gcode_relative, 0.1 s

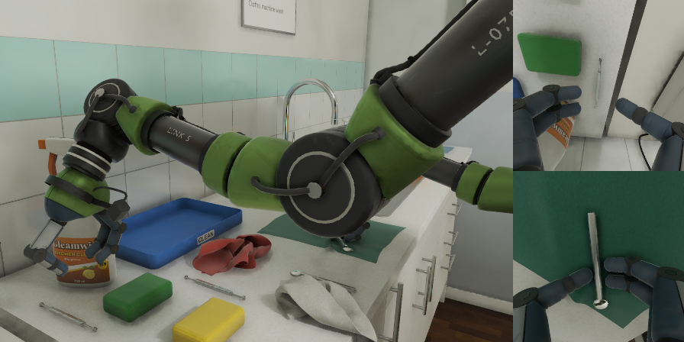R 503 -247 1, 3 2 -100, -72 -69 -4, 14, tips 0 -16 129, 12 15 130, -12 15 130. L 700 280 101, 14 0 -99, -5 100 -1, 40, tips 0 29 129, 12 -28 131, -12 -28 131. Base. Camera 184 599 381, 53 -81 -24, -84 -55 1

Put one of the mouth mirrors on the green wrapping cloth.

T1 G91 G1 X0.0 Y0.1 Z-0.8
